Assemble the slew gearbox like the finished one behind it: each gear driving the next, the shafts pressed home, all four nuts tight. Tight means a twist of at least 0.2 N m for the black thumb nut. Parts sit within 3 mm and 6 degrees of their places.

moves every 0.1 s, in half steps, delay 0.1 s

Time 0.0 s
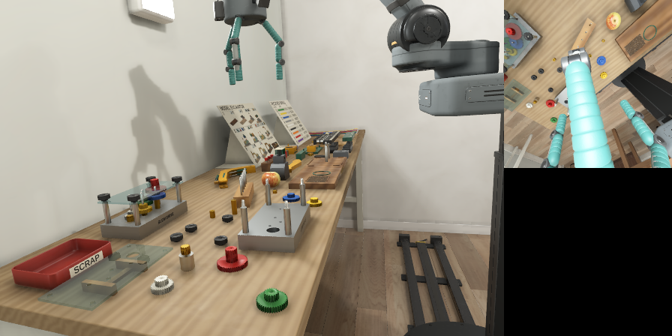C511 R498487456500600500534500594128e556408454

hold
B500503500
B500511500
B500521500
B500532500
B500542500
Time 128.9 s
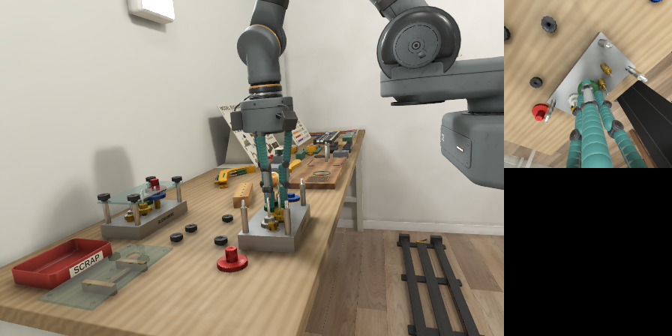C511 R504547412500600500543500590024e530422399

R500420504
R506416519500500500505
R515450553
R523490585
R524518599
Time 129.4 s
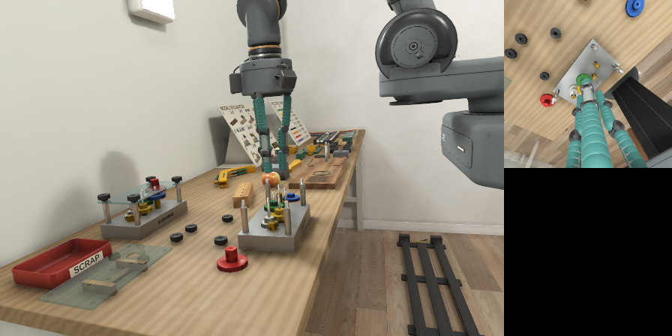C511 R505530417499600501543500590029e543416397

R526532600
R528536597
R527534598
R527534598
R524538595
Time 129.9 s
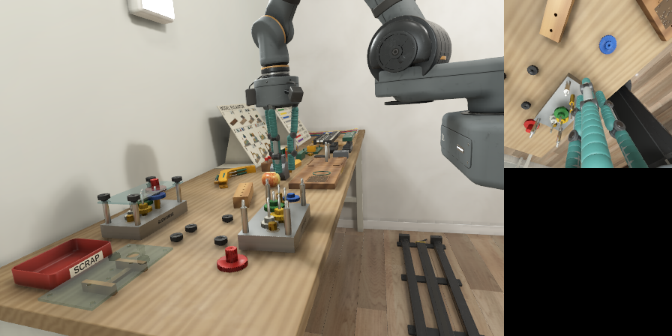C511 R512538445500600499543500590029e541421418

R523542585
R517544566
R510540537
R502528513
R500512500
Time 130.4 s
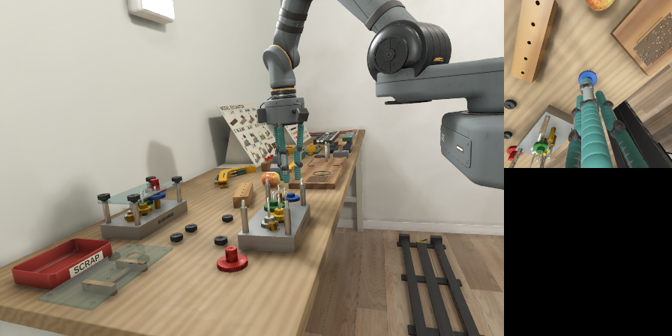C511 R517549465500600499543501590029e539429437

hold
R500500500
hold
R500504500
R500512500
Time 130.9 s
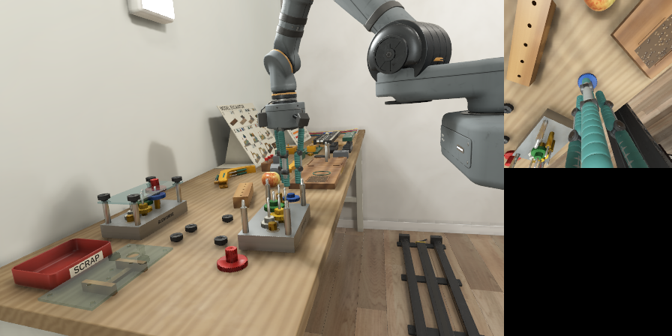C511 R517551465500600500543500590029e538430437

R500522500
R500534500
R500536500
R500526500
R500514500
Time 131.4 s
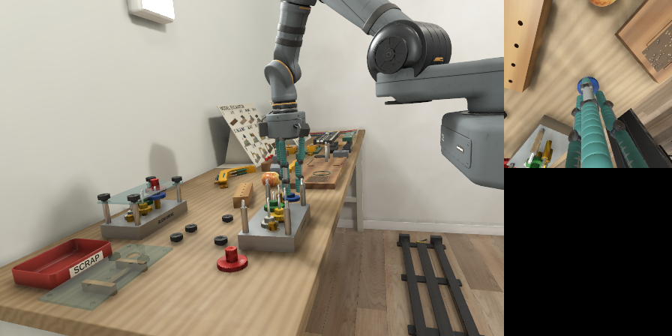C511 R517559465500600500543500590029e535434442

hold
hold
R500500500
R500500500500500500471
hold
hold
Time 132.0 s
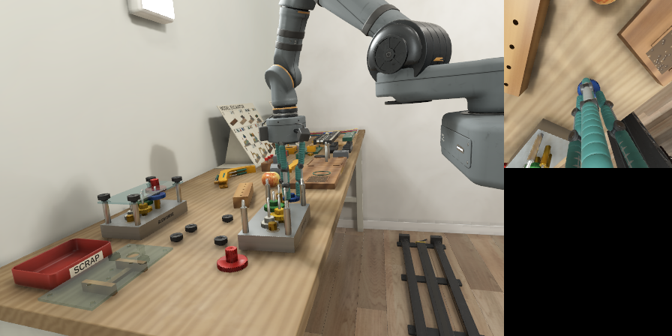C511 R517560465500600500543500590028e535435442

hold
hold
hold
hold
hold
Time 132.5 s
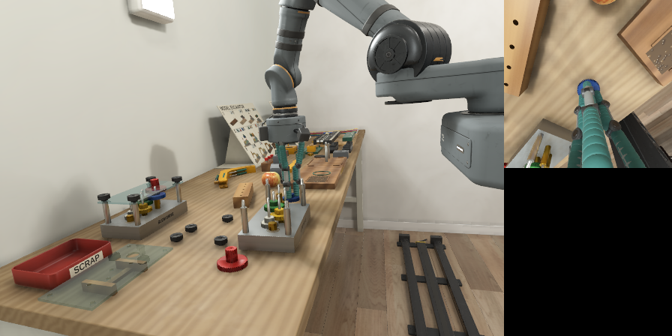C511 R517560465500600500543500590016e535435442

R500478500
R498454495
R496434470500496500500
R491426445498492499500
R487436423498490499500
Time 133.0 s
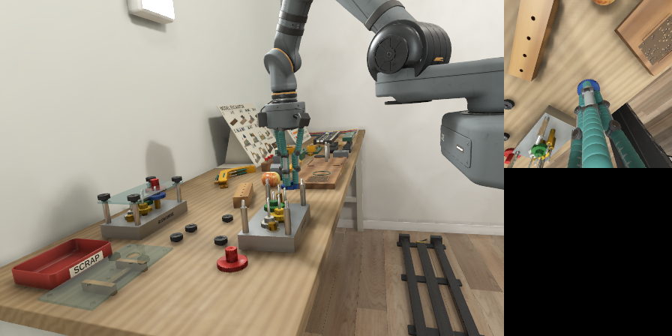C511 R517548461499600501541500591015e538429436

R485450406499488497500
R483458400499488497500
R483458400498490499500
R485458401498490499500
R485462401498490499500
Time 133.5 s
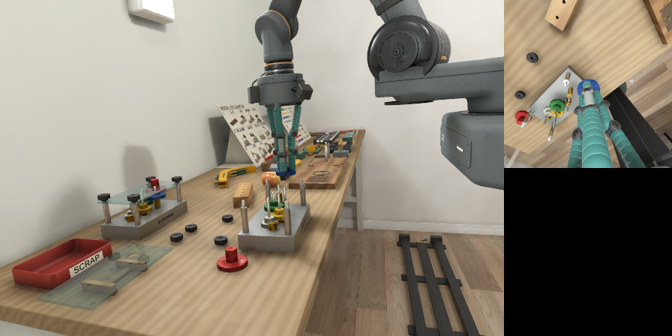C511 R513535435500600501532499595015e543418412

R485488410498488499500
R489516428498488499500
R492530460498490499500
R496530486497490501500
R501520498
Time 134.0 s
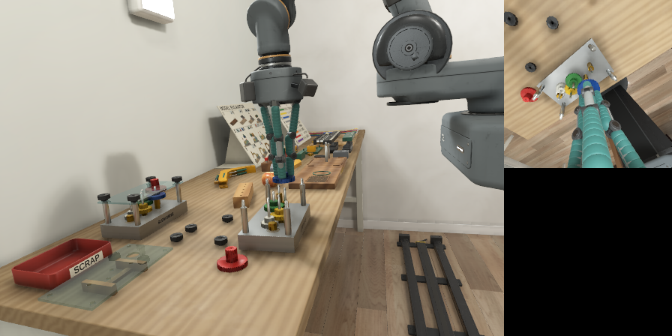C511 R510536417501600500522499598015e543416398

hold
hold
hold
hold
R500502500
hold
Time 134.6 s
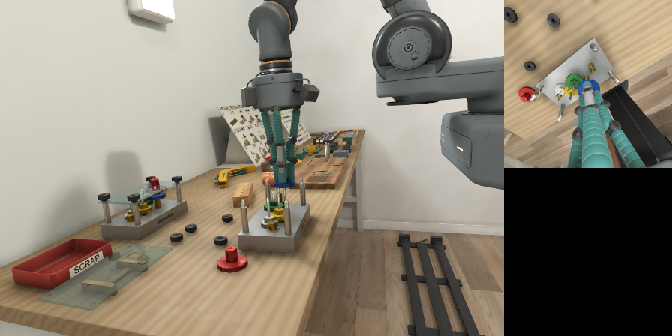C511 R510537417500600500520500598015e542417400

R500506500
R500508500
R500508500
R500506500
R500504500
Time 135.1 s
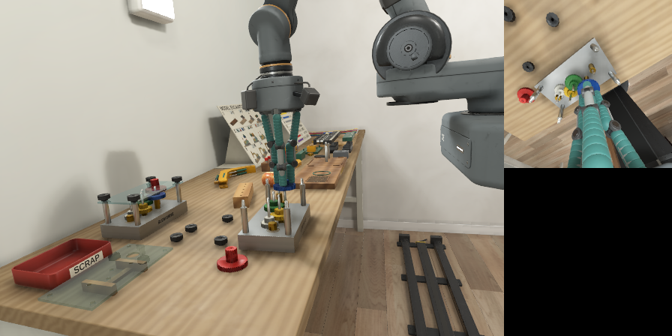C511 R510539417500600500520500598015e540417401

hold
hold
hold
R500506500
R500514500
R500524500
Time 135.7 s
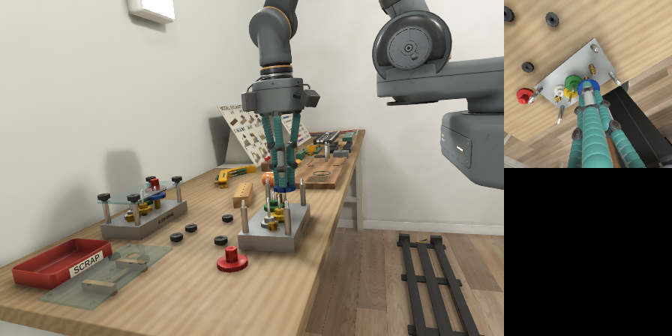C511 R510540417500600500520500598015e540418401

R500526500
R500522500
R500514500
hold
hold
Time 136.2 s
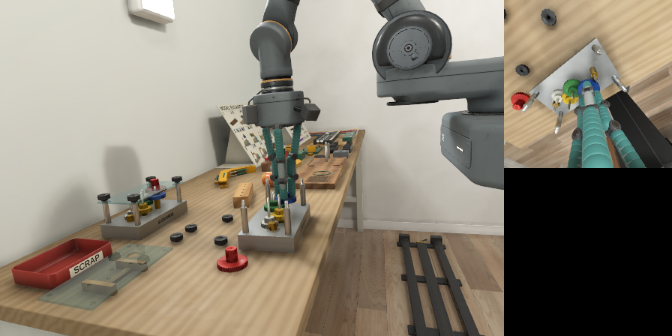C511 R510546417500600500520500598015e535420403

R500502500500500500510
R500502500500500500508
hold
hold
R500496500
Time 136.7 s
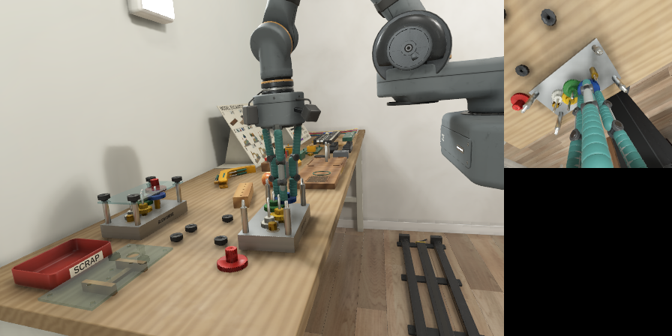C511 R510546417500600500520500598024e535420404

R500480500
R498458499
R496430495
R491416488500500500508
R472442462
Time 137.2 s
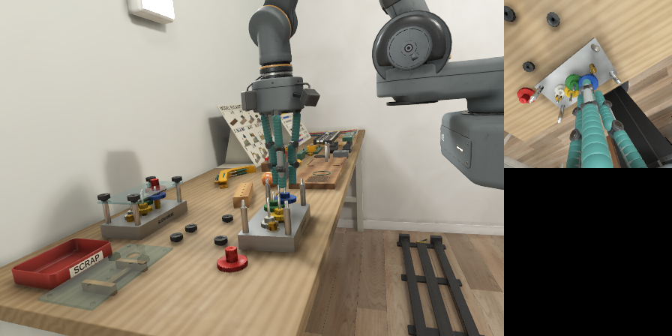C511 R510536416499600500520500598024e542417399

R454478434
R442506419
R441518416
R442522419500500500500
R442522419
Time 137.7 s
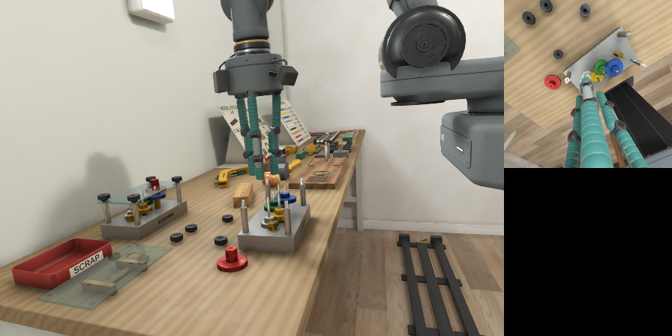C511 R498531399500600500520500598032e539417388

R443530420
R448542427
R465560452
R481572476
R492560494
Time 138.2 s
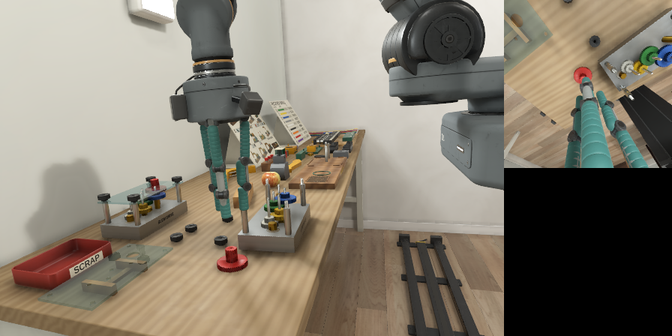C511 R484541380501600501520499598032e523424378

R500538500
R502516501
R502504501
hold
R499500502
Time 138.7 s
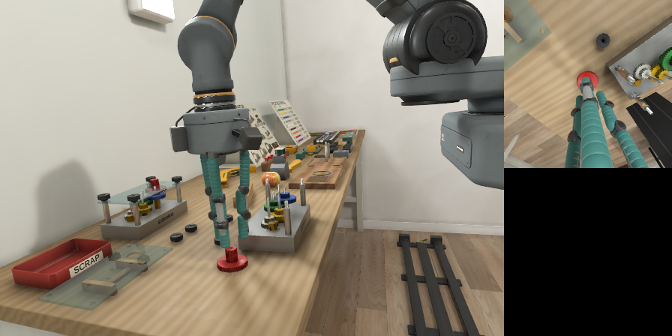C511 R484551379500600500520500598032e517429377

hold
hold
R500510500
R499520502
R499528502
R500532500
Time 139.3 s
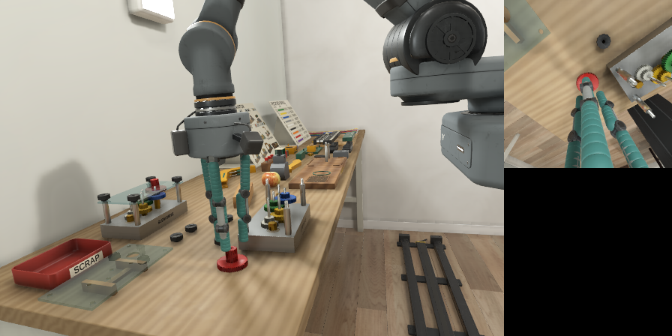C511 R484553379500600500520500598032e516430378

R501526498
R500516500
R502508501
hold
hold
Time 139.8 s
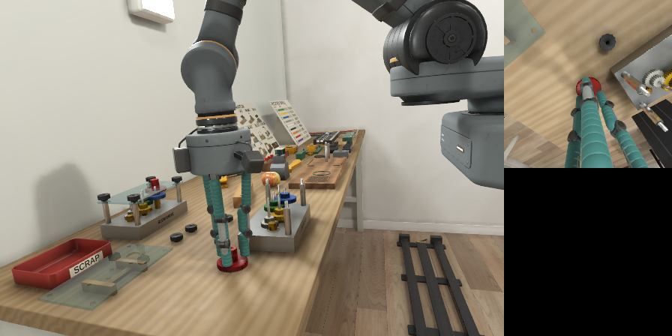C511 R484559379500600500520500598032e512434378

R500500500500500500468
hold
hold
hold
hold
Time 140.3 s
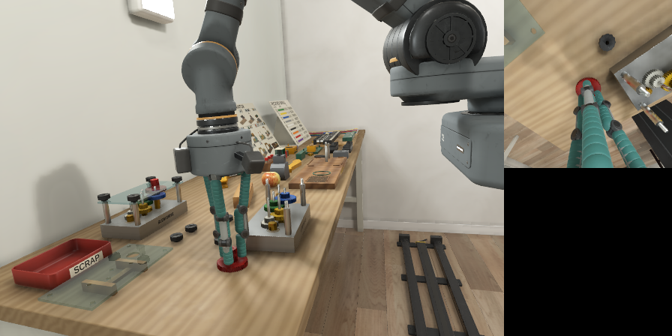C511 R484559379500600500520500598017e512434378

hold
hold
hold
R500478500
R498452499
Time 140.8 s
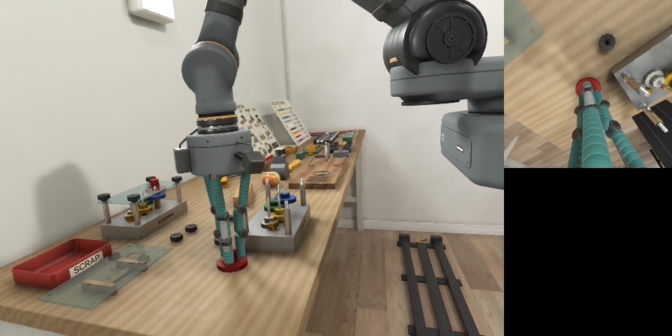C511 R484558379500600500520500598015e512434378

R500426500
R503408504
R513410523
R525424547e560466519
R538454573
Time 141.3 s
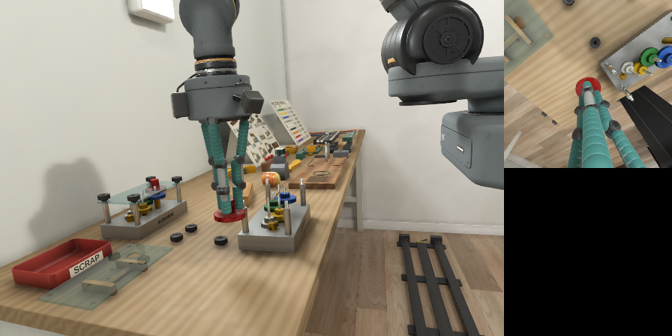C511 R485537382499600500520500598015e526423379

R547480586
R549492595
R551492595
R552492594
R549494590
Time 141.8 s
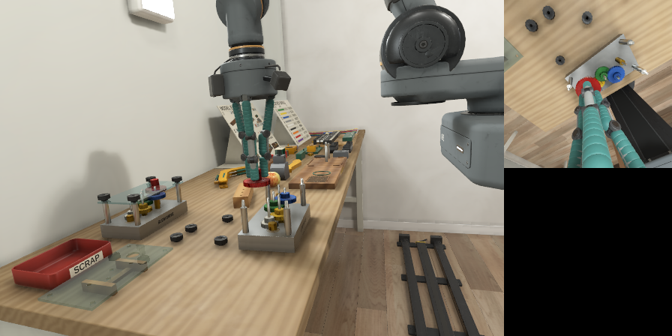C511 R498531407499600500520501598015e538418391

R544506583
R538518573
R524526545
R511528517
R503518504
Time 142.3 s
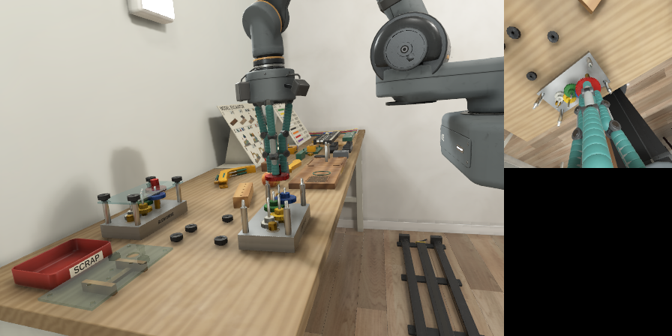C511 R508535425500600499520501598015e541418404

hold
hold
hold
hold
R500502500
R500504500
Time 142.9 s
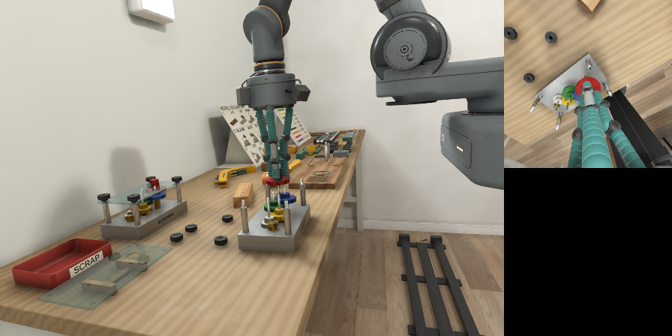C511 R508537425500600500520500598015e540418405

R500506500
R500506500
R500506500
R500506500
R500506500
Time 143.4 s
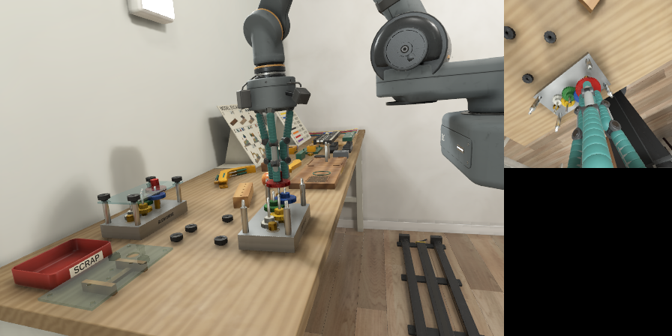C511 R508538425500600500520500598015e539419405

hold
hold
hold
R500504500
R500510500
R500514500
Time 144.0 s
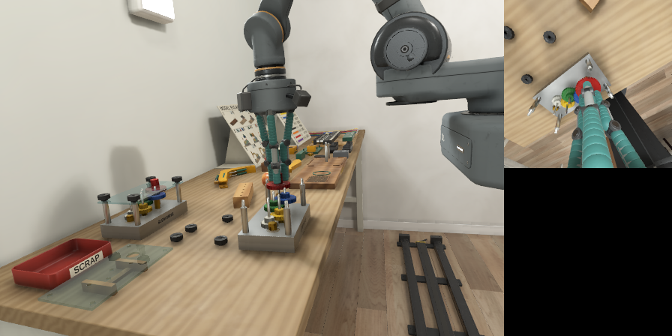C511 R508539425500600500520500598015e538419406

R500516500
R500514500
R500510500
hold
hold
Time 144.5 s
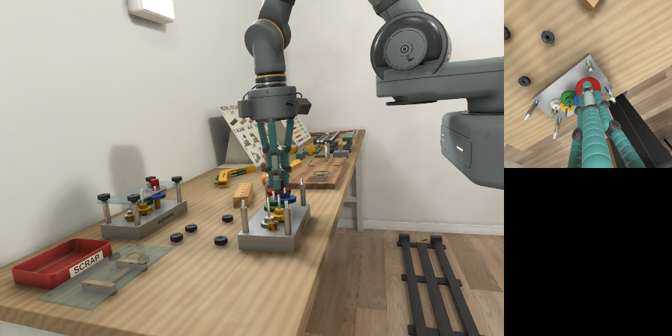C511 R508543425500600500520500598015e536420407

R500502500500500500510
hold
hold
hold
R500496500
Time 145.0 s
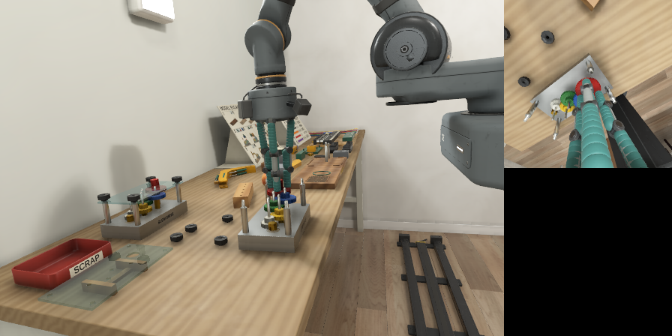C511 R508543425500600500520500598026e536420407

R500480500
R498458499
R495432497
R487418491500500500540
R462444470498502499540
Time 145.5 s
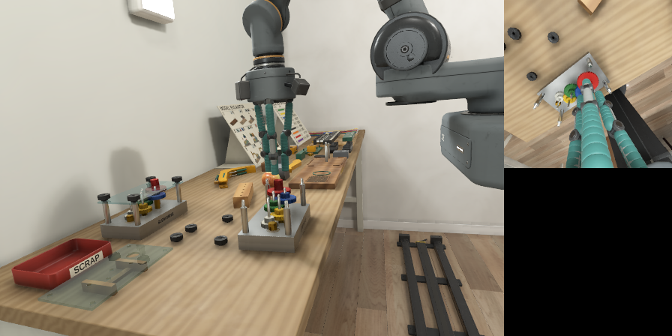C511 R506529424499600500520500598027e544416401

R436480450499502497540
R422506438499504497540
R420518437500504500540
R422522438499504502540
R422522438499504502540
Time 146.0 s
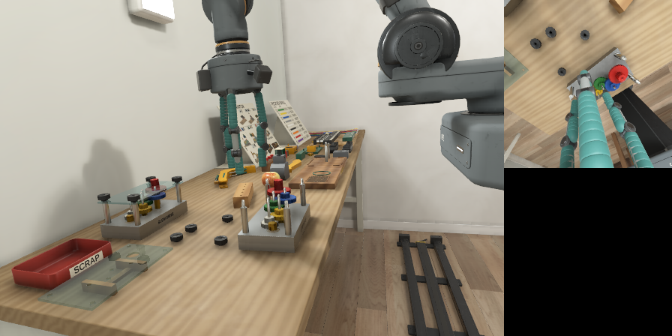C511 R489529410501600500523500597063e535419396

R420522437501504503540
R420522437501504503540
R420522437499502502540
R420522439499502502534
R421524439500504504500
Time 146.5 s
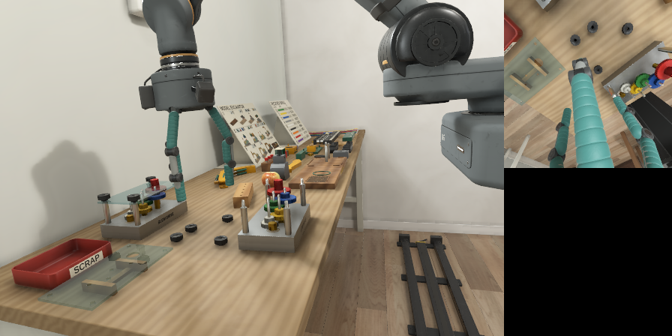C511 R468535392502600500527499596108e517428387

R420524437500504504500
R420522437499504502500
R421522439499504502500
R422524442
R425526441500502504500
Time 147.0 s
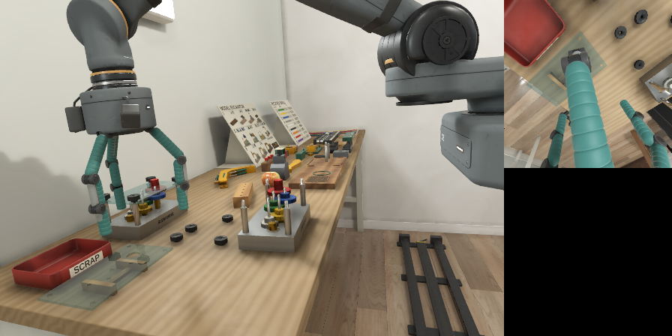C511 R446541375502600500531499595128e502445378

R436538450500504504500
R451552465
R471550482499504502500
R487538495499504502500
R493520501
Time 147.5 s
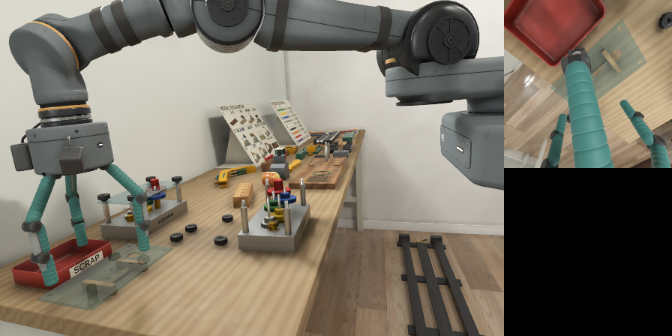C511 R434552365501600500534499594128e491470371

hold
hold
hold
R500510500
R500520500
